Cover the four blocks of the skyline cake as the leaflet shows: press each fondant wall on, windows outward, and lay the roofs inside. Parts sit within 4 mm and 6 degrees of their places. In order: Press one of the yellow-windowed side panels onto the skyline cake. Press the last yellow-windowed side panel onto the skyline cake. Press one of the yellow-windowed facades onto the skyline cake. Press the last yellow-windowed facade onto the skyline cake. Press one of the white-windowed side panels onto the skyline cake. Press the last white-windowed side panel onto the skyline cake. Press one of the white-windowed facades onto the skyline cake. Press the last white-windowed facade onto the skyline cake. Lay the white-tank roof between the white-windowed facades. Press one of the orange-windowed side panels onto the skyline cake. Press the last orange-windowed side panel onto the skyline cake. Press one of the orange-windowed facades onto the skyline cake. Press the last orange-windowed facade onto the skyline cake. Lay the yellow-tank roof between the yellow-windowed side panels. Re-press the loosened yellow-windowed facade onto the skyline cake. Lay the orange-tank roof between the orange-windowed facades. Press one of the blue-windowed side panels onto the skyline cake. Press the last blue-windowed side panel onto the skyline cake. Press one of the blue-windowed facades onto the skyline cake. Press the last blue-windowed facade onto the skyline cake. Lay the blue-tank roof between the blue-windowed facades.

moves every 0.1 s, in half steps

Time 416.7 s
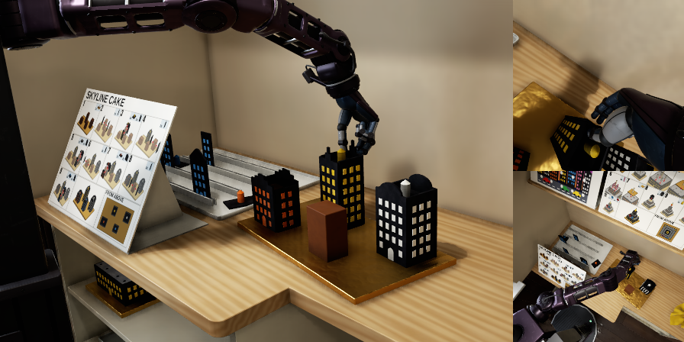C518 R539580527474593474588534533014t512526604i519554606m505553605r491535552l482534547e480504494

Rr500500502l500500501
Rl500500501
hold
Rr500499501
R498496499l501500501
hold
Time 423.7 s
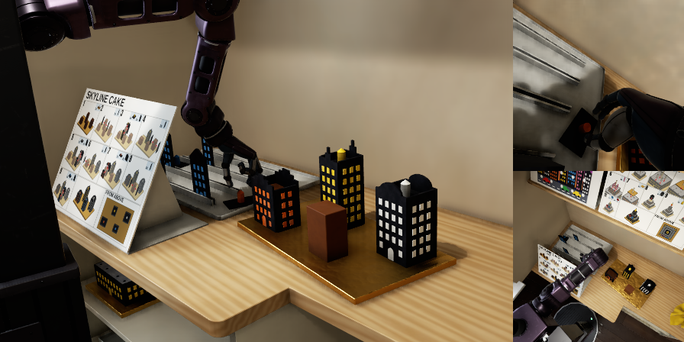C518 R481607564492600496594509533033t512516604i520562605m505562605r491534555l482533550e478502529

R497536501
R498520499
hold
R498500499500498500500
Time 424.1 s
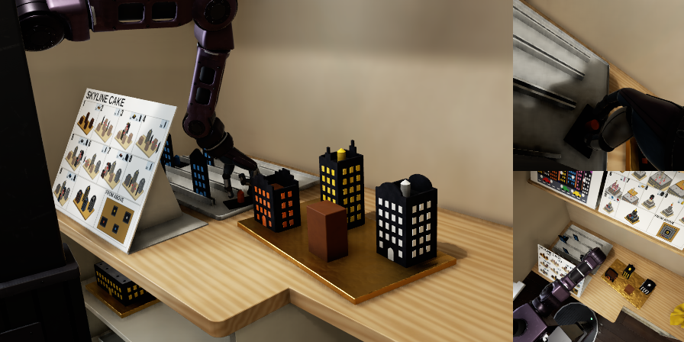C518 R481612564492600496594509533033t512516604i520562605m505562605r491534555l482533550e477506532

hold
hold
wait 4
Rt500505500i500495500m500495500
hold
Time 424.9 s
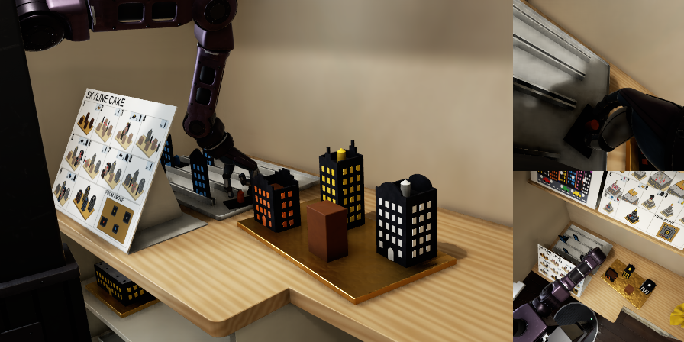C518 R481612564492600496594509534033t512516604i520562605m505562605r491534555l482533550e477506532

Rt500505500i500494500m500495500
Rt500504500i500494500m500495500
Rt500504500i500494500m500495500
Rt500504500i500494500m500495500
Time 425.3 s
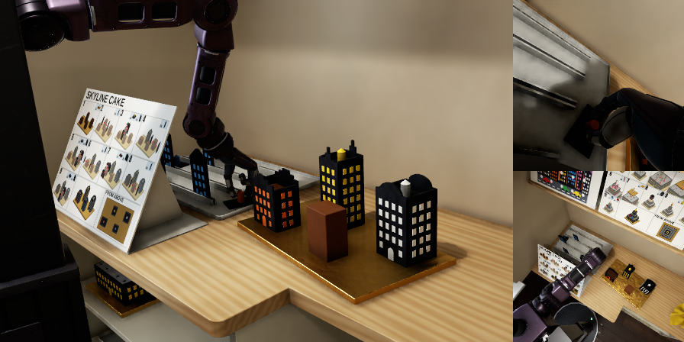C518 R481612564492600496594509534020t513522604i520554606m505555605r491534555l482533550e477506532

Rt500504500i500494500m500495500
Rt500504500i500494500m500495500
Rt500499500i499499500m500495500
Rt500499500m500494500
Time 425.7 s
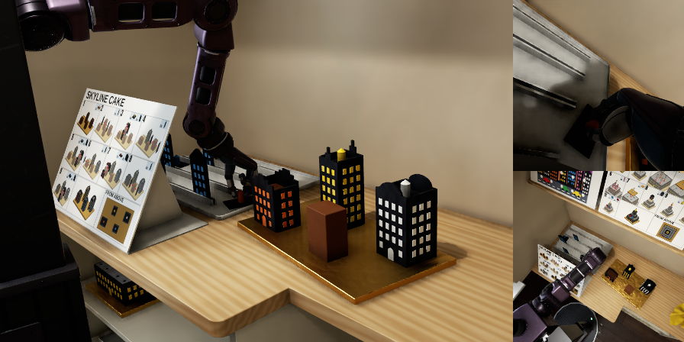C518 R481612564492600496594509534011t513525605i521549606m505549606r491534555l482533550e477506532

Rt500503499i499497499m500500499
Rm500501499l500500499
Ri500496499r500500499
Ri500497500
